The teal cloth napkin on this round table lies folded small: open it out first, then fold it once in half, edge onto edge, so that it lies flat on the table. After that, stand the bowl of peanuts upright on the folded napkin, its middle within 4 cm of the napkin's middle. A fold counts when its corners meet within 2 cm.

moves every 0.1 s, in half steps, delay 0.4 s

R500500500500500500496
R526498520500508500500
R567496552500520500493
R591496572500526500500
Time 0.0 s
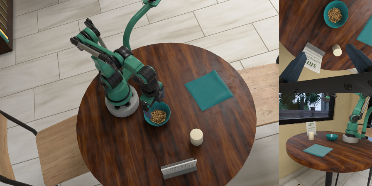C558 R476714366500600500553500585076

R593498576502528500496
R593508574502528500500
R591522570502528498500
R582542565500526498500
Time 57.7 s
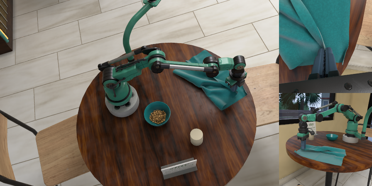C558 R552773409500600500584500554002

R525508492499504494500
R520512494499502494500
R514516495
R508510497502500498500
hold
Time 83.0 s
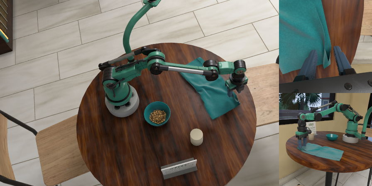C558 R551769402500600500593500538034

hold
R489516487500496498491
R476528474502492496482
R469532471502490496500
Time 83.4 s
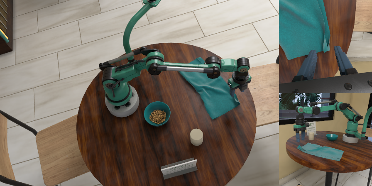C558 R552763399500600500593500538034

R474534474502490498494
R482542482
R491546491500498500500
R498536496
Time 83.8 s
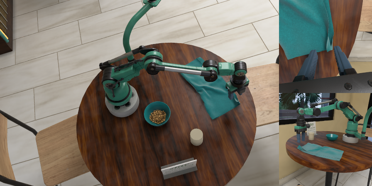C558 R549766396501600501591498540021

R500522500
R500514500
R500510500
R500506500
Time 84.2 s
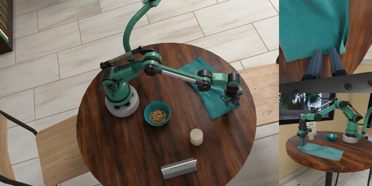C558 R545775392503600502589497545015

hold
hold
R500502500500500500508
R502502502500500500516
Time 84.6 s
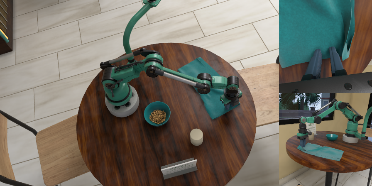C558 R545778392502600502589497545015

R506502503
R506502503500500498511
R508502503
R509502505500500500509
R509502505
R509502505502500500508
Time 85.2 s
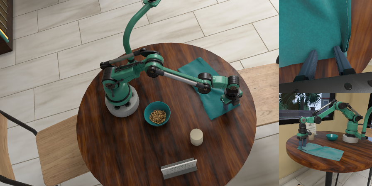C558 R546778393502600501589497545038

R509502505
R508502503500500498507
R511502505
R511502505
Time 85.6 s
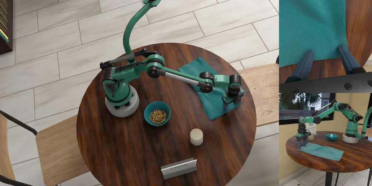C558 R547778393502600501589498545048

R509502505
R506500503
R504484504
R502466504502500500490
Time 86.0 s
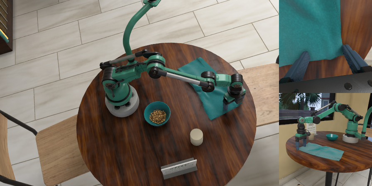C558 R549778394503600501589497545063

R501454512500500502500
R500448520498500502477
R501444528498500502500
R501448532498500504500
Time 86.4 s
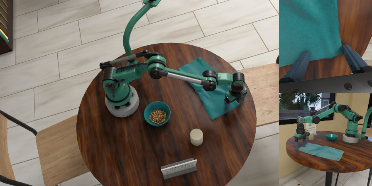C558 R551777395503600501589497545063

R500468522
hold
R500498500
hold
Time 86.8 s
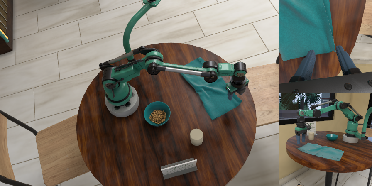C558 R551766399501600501589499545040

R502504498500500500494
R507522491
R512540483500498500487
R514546481500496500500
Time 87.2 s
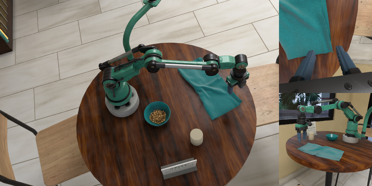C558 R551761402500600500589500545040

R514546483
R509536489
R502528496
R500526500
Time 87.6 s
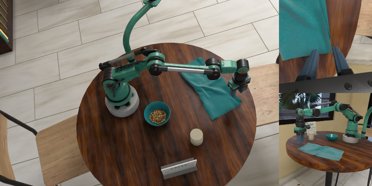C558 R553767399500600500589500546027

R500522500
R500512500
R500504500
hold
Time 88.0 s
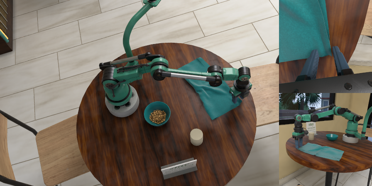C558 R554775397500600500589500546027

R500500500500498500473
hold
hold
hold
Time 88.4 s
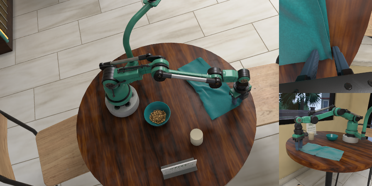C558 R554777397500600500589500546027

hold
hold
R498498500
R489490495
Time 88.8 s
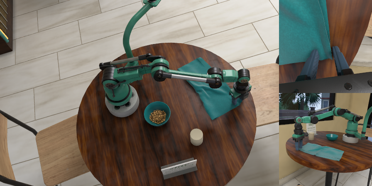C558 R554777397500600500588500547008

R481484490
R477486486
R475492486
R483498492
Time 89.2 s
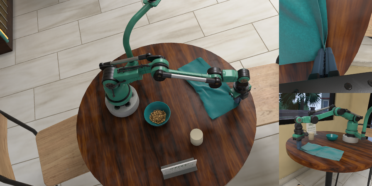C558 R554777397500600500588500547002

R494500497
hold
hold
R511502505
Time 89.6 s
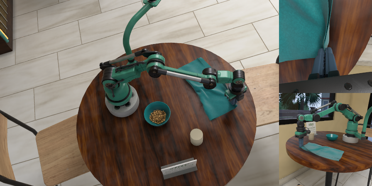C558 R549774394500600500588500547002

R521506510
R521506512
R519508510
R511510507
R502512502500500500524
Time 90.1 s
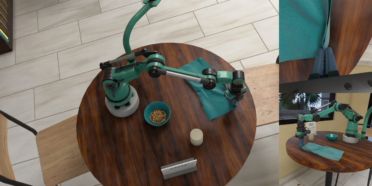C558 R550775395500600500588500547002

R500508500
hold
hold
hold
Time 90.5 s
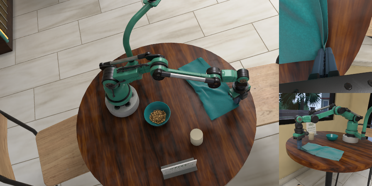C558 R553777397500600500588500547002

hold
hold
hold
R499490492
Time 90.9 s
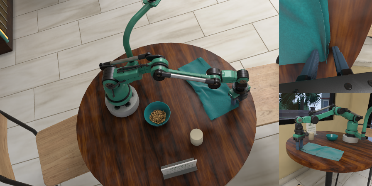C558 R553777397500600500588500547026

R495482486
R487488485
R478498484
R477504486
R481510492
R486512495
R490512497
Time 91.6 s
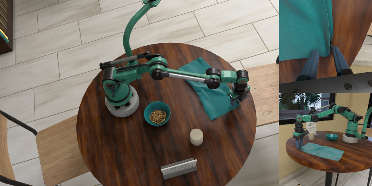C558 R552775394500600500588500547026

R494510499
R498502500
R500482502
R501462506500500500505
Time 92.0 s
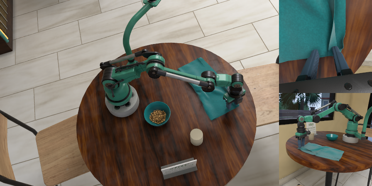C558 R547777392500600500588500547026

R504454520
R507450533500500500510
R508448543
R508452545
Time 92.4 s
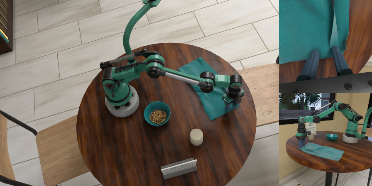C558 R547776392500600500588500547026

R505470530
R501490510
hold
hold
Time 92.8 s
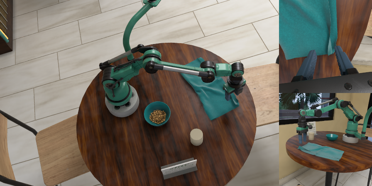C558 R548765399500600500588500547036

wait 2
R503526488500500502489
R504550478498500502484
R504556480498500502500
R503552486498500502500
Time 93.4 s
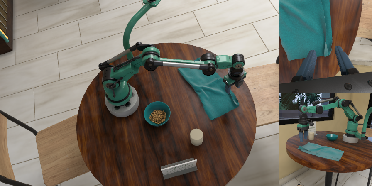C558 R548761403500600500588500547036

R501538492
R500522498
R500516500
R500516500
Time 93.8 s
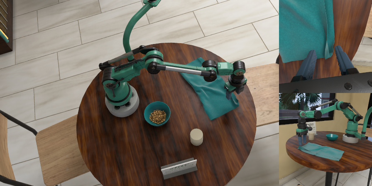C558 R549771399498600499588502547032

R500514500
R500510500
hold
hold
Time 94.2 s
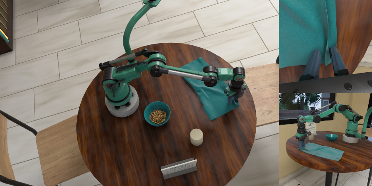C558 R549777398498600499588503547020

hold
R500502500500500500505
R498502498500500500509
hold
R496502498500500500512
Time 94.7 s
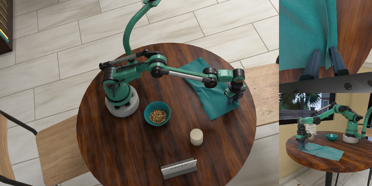C558 R549778398498600499588502547020

R496502498
R496502498
hold
R498502498
R498502498
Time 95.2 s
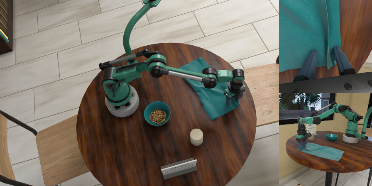C558 R549778398498600499588502547032

hold
hold
R500500500
R498498498
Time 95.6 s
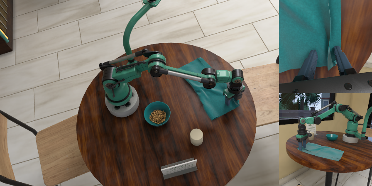C558 R548778398498600499588502547032

R495498494
R495498492
R499500492
R503500492
R505498491
R505496493
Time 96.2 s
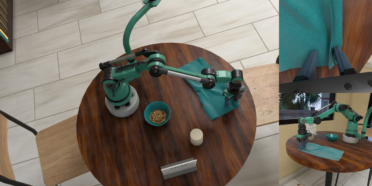C558 R548778397498600499588502547032

R506496495
R506496495
R508498495
R512498495
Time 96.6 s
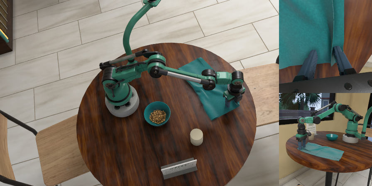C558 R548778395498600499588502547032

R515502493
R517506492
R514506495
R508504495
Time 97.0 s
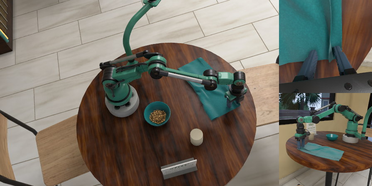C558 R549777394498600499588502547032

hold
hold
hold
R500498502502500498500
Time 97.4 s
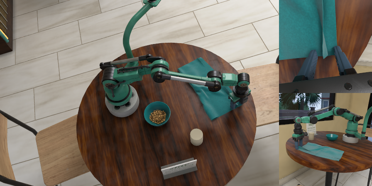C558 R553778393498600499588502547032

R501496506502500496490
R499498512502500498490
R502500518502500500490
R510502517
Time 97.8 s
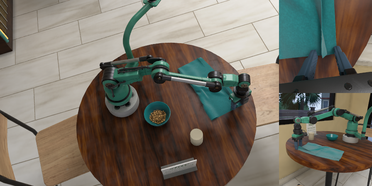C558 R553778392498600499588502547032

R515502513500500498500
R519500510499500494490
R519500510499500494490
R511502507500500496504
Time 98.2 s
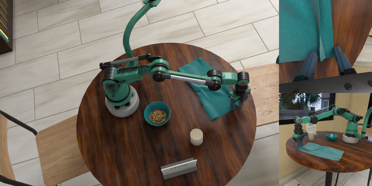C558 R554778396500600500588500547022

R502500502
R496488502500500502500
R491476507
R479478514500500504500
